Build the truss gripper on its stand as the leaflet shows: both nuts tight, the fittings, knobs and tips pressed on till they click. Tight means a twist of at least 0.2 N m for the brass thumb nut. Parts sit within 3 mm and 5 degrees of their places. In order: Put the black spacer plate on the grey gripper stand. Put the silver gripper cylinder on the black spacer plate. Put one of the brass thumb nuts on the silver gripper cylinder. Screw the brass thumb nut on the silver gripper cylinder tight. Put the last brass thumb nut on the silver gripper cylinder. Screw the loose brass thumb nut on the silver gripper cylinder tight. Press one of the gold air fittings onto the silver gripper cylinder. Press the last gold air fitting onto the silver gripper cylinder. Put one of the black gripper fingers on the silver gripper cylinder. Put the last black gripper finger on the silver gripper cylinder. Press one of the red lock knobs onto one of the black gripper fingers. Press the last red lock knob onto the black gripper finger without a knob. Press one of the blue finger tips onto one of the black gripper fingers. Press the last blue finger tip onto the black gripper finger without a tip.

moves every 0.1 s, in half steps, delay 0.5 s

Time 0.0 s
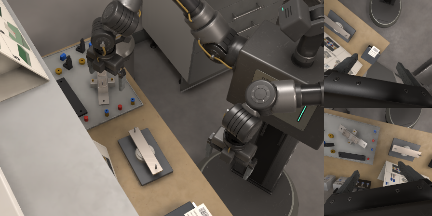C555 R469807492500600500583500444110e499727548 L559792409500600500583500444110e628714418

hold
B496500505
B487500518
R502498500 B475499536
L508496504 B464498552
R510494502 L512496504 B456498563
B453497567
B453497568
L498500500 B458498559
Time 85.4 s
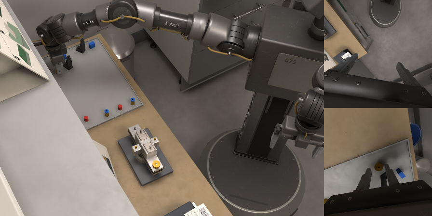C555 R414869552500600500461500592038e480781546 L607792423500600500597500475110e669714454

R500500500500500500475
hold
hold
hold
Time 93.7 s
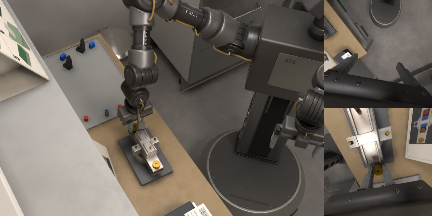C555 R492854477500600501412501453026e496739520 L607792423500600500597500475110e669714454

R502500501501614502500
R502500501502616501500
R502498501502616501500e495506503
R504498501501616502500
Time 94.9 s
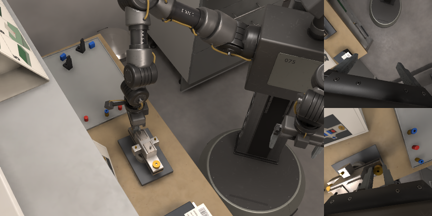C555 R492854478500600501490499600026e492745525 L607792423500600500597500475110e669714454

R505500497500614500500
R503500497500614500500
R504500495500614500500
R504500495500614500500
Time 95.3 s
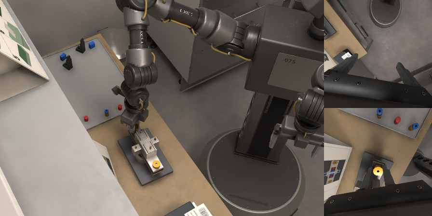C555 R492854478500600501564499577026e491746526 L607792423500600500597500475110e669714454

R504500495499612502500
R502500494499596502500
R501500496499572502500
R501500496500540500500
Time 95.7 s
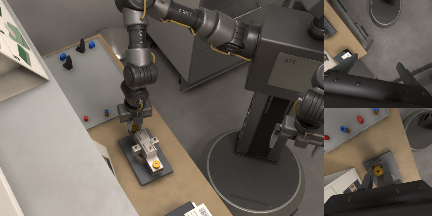C555 R492854478501600502600499509026e490749527 L607792423500600500597500475110e669714454

R501500496500518500500
hold
hold
R501500498
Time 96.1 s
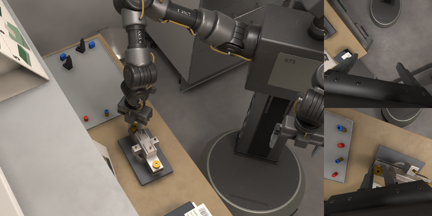C555 R492854478501600501582500442026e488751529 L607792423500600500597500475110e669714454

hold
hold
hold
R500500500
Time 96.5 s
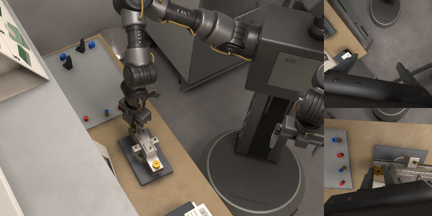C555 R492854478501600501574500432026e488751529 L607792423500600500597500475110e669714454

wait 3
R500500500500496500514
R501500498500476500507
R501500496500450500500
R501500496498420499500
R501500498498398499500
R501500502498388499500
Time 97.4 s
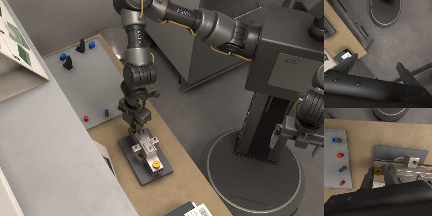C555 R492854478501600501574500433026e488751529 L607792423500600500597500475110e669714454

R501500502500386500500
R500498500500386500500
R501498498500386500500
R500498500501386498500
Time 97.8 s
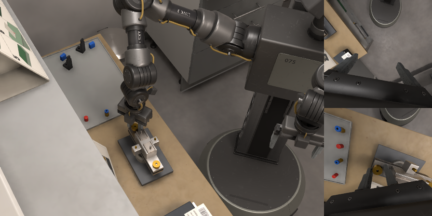C555 R492854477501600501594499467033e489750528 L607792423500600500597500475110e669714454

R499500502501386498500
R499500502498388499500e510484492
R500500500498388499500
R500500500500386500500
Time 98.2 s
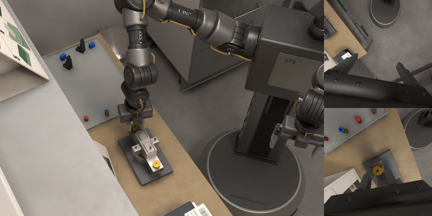C555 R492854477501600501590499544033e490748527 L607792423500600500597500475110e669714454

R501500498500386500500
R500500500499386498500
R500500500499386498500
R500498500500384500500
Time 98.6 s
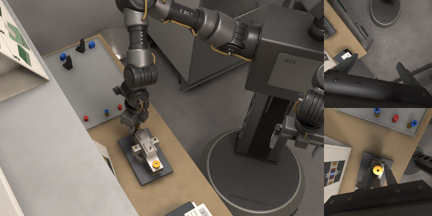C555 R492854478500600501533499594033e492745525 L607792423500600500597500475110e669714454

R500498500500386500500
R502498501500386500500
R500500500499386498500
R500500500499386498500e508488492
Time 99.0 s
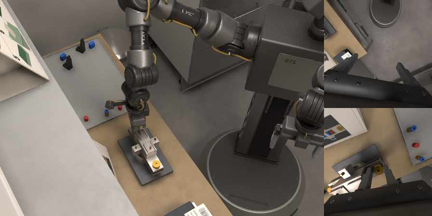C555 R492855477500600501456499590033e493744524 L607792423500600500597500475110e669714454

R500500500499386498500
R502500501500388500500
R502500501500386500500
R500498500500386500500
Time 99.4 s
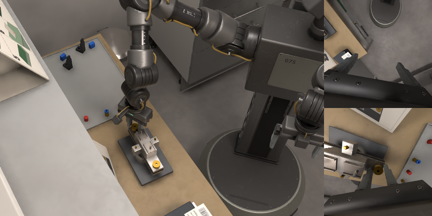C555 R492854477500600501405499532033e494742523 L607792423500600500597500475110e669714454

R500498500499386498500
R500500500499386498500
R500500500499390498500e509488488
R500500500500406500500
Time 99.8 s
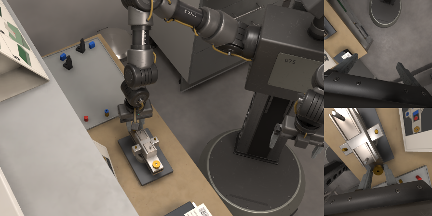C555 R492855477500600501410500456033e496739521 L607792423500600500597500475110e669714454

R500498500500432500479
R502500501500482500500
R500500500500534500500
R499500502500578500500
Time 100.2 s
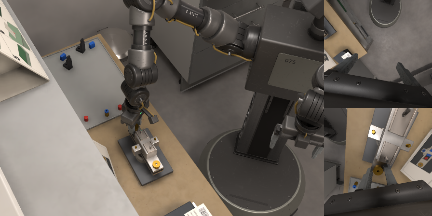C555 R492854477501600500468501405033e497738519 L607792423500600500597500475110e669714454

R500500500500602500500
R500500500501614502500
R500502500501616502500
R500500500499616502500
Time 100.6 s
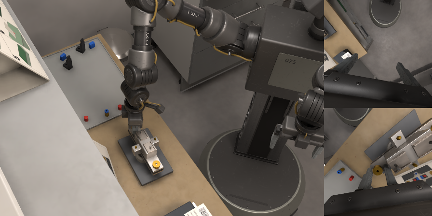C555 R492854478501600501500501400026e498737518 L607792423500600500597500475110e669714454

R500500500500614500500
R502500501499614502500e496508505
R502500501501614502500
R502500501501616502500
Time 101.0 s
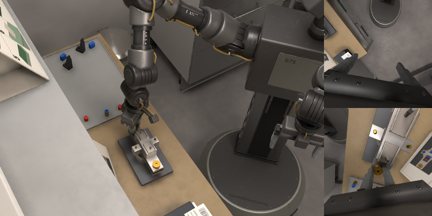C555 R492854477500600501436501423026e496739520 L607792423500600500597500475110e669714454

R502500501502616501500
R502500501499616502500
R504500501501614502500
R504500501501616502500
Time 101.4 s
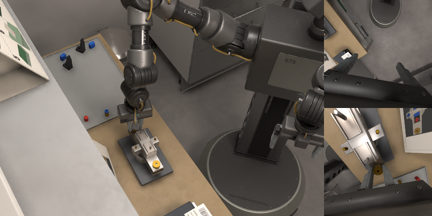C555 R492854477500600500400500491026e495741522 L607792423500600500597500475110e669715454

R504500501502616501500e496506501
R504500501502614501500
R504500501502614501500
R504500501502616501500
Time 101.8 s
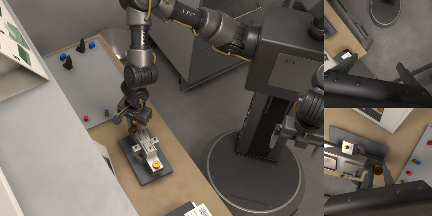C555 R492854477500600500424500564026e493743524 L607792423500600500597500475110e669714454

R504500501502614501500
R504500499502614501500
R504500499500616500500
R504500499500616500500
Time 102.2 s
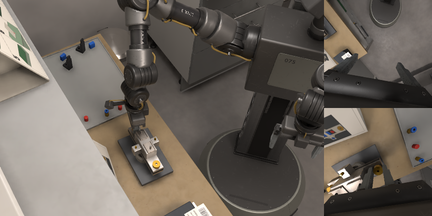C555 R492855478500600501493499600026e492745525 L607792423500600500597500475110e669714454

R504500499500614500500e495508503
R504500499500614500500
R504500499500616500500
R502500499500616500500
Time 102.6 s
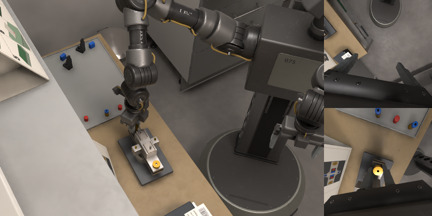C555 R492855478500600501566499575026e490748527 L607792423500600500597500475110e669714454

R503500497502612501500
R503500497502596501500
R502500499499572502500
R502500499499542502500
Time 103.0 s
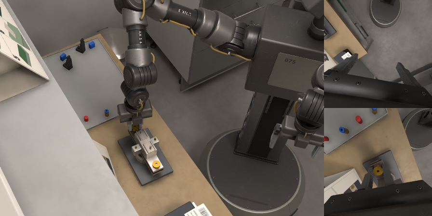C555 R492855478501600501600499505026e489750528 L607792423500600500597500475110e669714454

hold
hold
hold
R502500499500474500515
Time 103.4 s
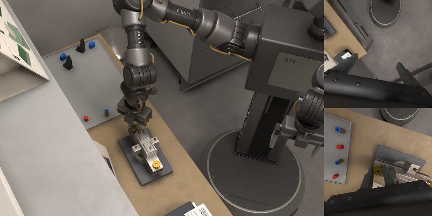C555 R492855478501600501579500439026e488752529 L607792423500600500597500475110e669714454

R502500499500446500507
R502500499501416498500
R500500500501398498500
R499500502500388500500
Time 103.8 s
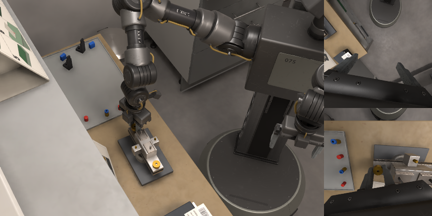C555 R492855478501600501571500429026e488752529 L607792423500600500597500475110e669714454

R499500502498386499500e511484491
R502500501498384499500
R500498500500386500500
R502498501500386500500
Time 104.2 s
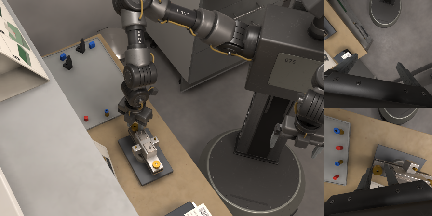C555 R493855477501600501589500455033e488751529 L607792423500600500597500475110e669714454

R500500500501386498500
R500500500501384498500
R498500499501384498500
R500500500498386499500
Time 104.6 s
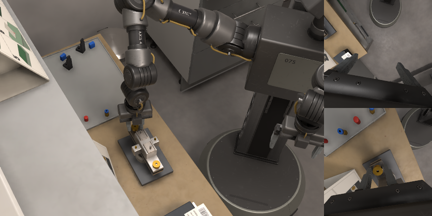C555 R492855478501600501595499531033e490748527 L607792423500600500597500475110e669714454

R502500501498386499500
R502498501498384499500
R501498498500384500500e509484488
R500500500500384500500
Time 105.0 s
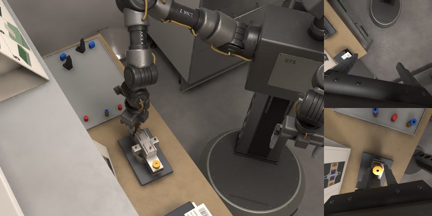C555 R492855478500600502535498594033e491746525 L607792423500600500597500475110e669714454

R500500500501386498500
R500500500501386498500
R500498500499386498500
R500498500498384499500
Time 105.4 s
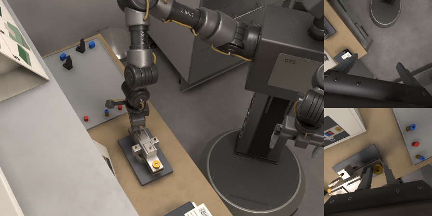C555 R493855478500600501458499591033e493744524 L607792423500600500597500475110e669714454

R500498500498384499500e510486492
R500500500500384500500
R499500502501386498500
R500500500501386498500
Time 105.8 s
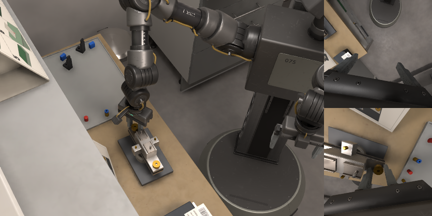C555 R492855478500600501406500534033e494742522 L607792423500600500597500475110e669714454

R500500500499384498500
R500500500498384499500
R500500500498388499500
R500500500500404500500
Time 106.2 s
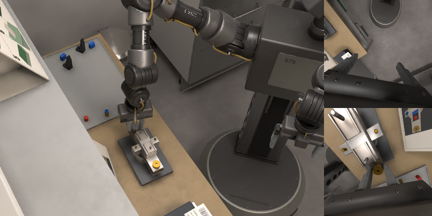C555 R492855478500600501410500456033e496740521 L607792423500600500597500475110e669714454

R500500500500432500479e509490488
R500498500500484500500
R502498501500534500500
R502498501500578500500
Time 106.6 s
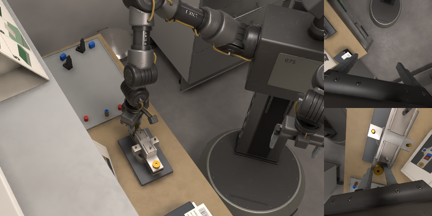C555 R492855478501600500468500405033e497738520 L607792423500600500597500475110e669714454

R502500501500602500500
R502498501502614501500
R502498501502616501500
R502498501502616501500
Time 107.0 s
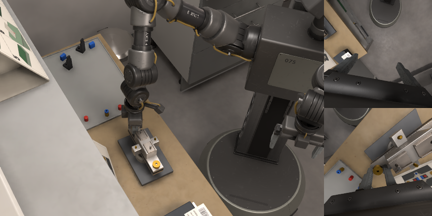C555 R492855478501600500501500400026e498737519 L607792423500600500597500475110e669714454

R502498501502616501500
R502500501501614502500
R502500499501614502500e495506503
R502500499499614502500
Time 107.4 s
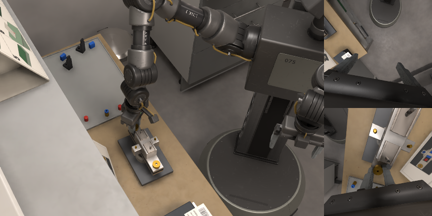C555 R492855478501600500445500417026e496739520 L607792423500600500597500475110e669714454

R502500499499614502500
R502500499499616502500
R502500501501614502500
R502500501501616502500e496506501
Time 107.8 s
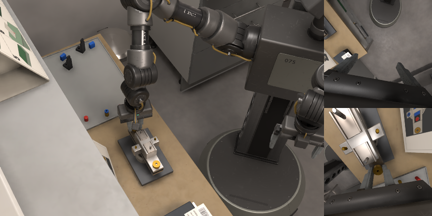C555 R492855478500600501400500491026e494741522 L607792423500600500597500475110e669714454

R502500501501614502500
R502500501502616501500
R502500501502614501500
R502500501502614501500
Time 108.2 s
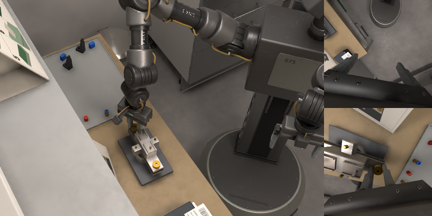C555 R492855478500600501424500565026e493744524 L607792423500600500597500475110e669714454

R502500501502614501500
R502500501502614501500e496506499
R502500501502616501500
R502500499502616501500
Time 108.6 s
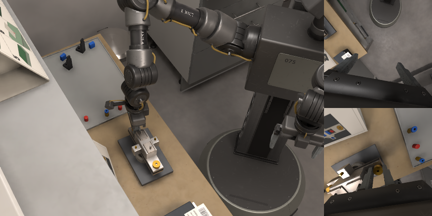C555 R492855478500600501493499600026e491746526 L607792423500600500597500475110e669714454

R502500499502616501500
R502500499502614501500
R502500499500614500500
R502500499500614500500
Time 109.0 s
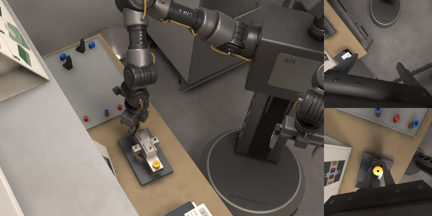C555 R492855478500600501566499576026e490747527 L607792423500600500597500475110e669714454

R502500499500612500500
R502500499500596500500
R502500501502574501500
R502500501502542501500
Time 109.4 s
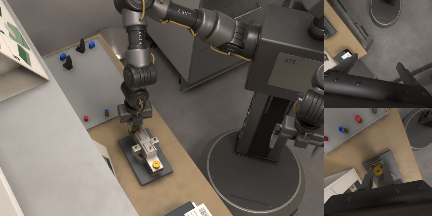C555 R492855477501600501600499506026e489750528 L607792423500600500597500475110e669714454

hold
hold
hold
R502500499500476500514
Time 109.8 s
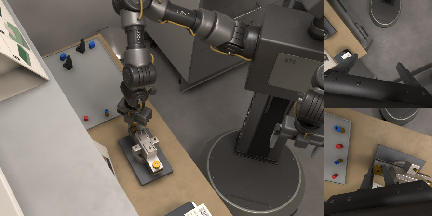C555 R492855477501600501580499439026e487752529 L607792423500600500597500475110e669714454

R502500499500448500507
R502500499500416500500
R502500501500396500500
R499500502500388500500e508482492
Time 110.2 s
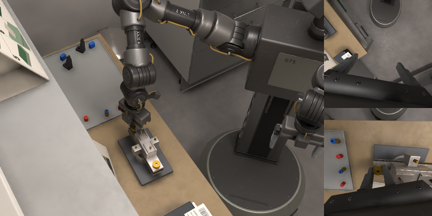C555 R492855477501600501571500430026e487753529 L607792423500600500597500475110e669714454

R500498500498386499500
R500498500499386498500
R502498501499384498500
R500500500500386500500
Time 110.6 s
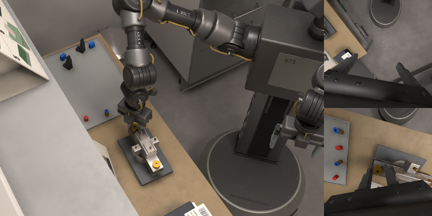C555 R493855477501600501593499464033e488751528 L607792423500600500597500475110e669714454

R500500500500386500500
R500500500500386500500
R500498500498386499500
R502498501498386499500e510486494
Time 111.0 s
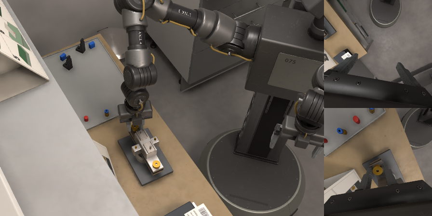C555 R492855477501600501591498541033e490748527 L607792423500600500597500475110e669714454

R502500501499386498500
R500500500501384498500
R500500500500386500500
R500500500498386499500
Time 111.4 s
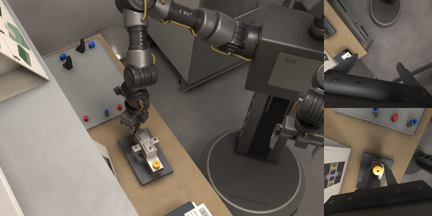C555 R492855477500600502535498594033e491746525 L607792423500600500597500475110e669714454

R500500500498384499500
R500498500498386499500
R500500500500386500500e510486486
R500500500501386498500
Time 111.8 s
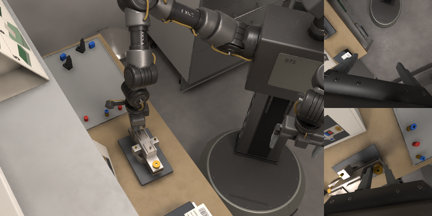C555 R492855477500600501458499591033e492744524 L607792423500600500597500475110e669714454

R500500500501386498500
R500498500499386498500
R500498500498386499500
R500498500498386499500
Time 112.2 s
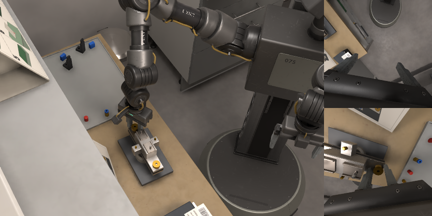C555 R492855478500600500406500534033e494742523 L607792423500600500597500475110e669714454

R502500501500386500500
R500500500501384498500e512486487
R500500500501388498500
R500500500498404499500
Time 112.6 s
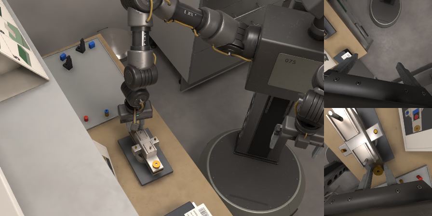C555 R492855477501600501410501457033e495740521 L607792423500600500597500475110e669714454

R502500501498430499479
R500498500500482500500
R500498500502534501500
R500500500500578500500
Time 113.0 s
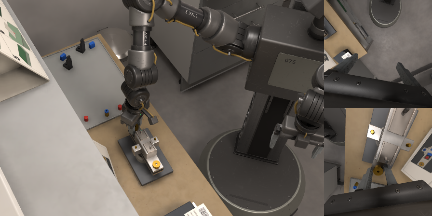C555 R492855477501600501467501406033e497738519 L607792423500600500597500475110e669715454

R500500500500604500500
R500500500502612501500
R500500500501614502500e495506503
R500500500501614502500
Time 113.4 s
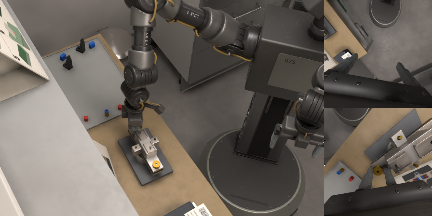C555 R492855478501600501500501400026e497738518 L607792423500600500597500475110e669715454

R500500500502616501500
R501500502502614501500
R501500502502614501500
R502500501502616501500
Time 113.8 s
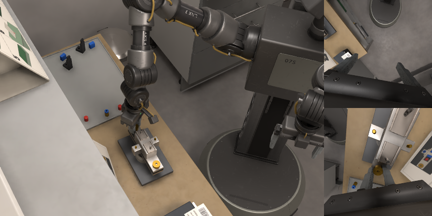C555 R492855477501600500436501423026e496740521 L607792423500600500597500475110e669714454

R502500501501616502500e496506501
R504500501501614502500
R504500501501616502500
R504500501502614501500
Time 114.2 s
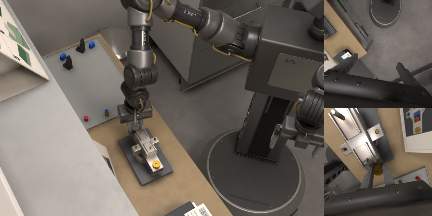C555 R492855477501600500400501492026e494742523 L607792423500600500597500475110e669714454

R504500501502614501500
R504500501502614501500
R504500499502616501500
R504500499502614501500e496506499
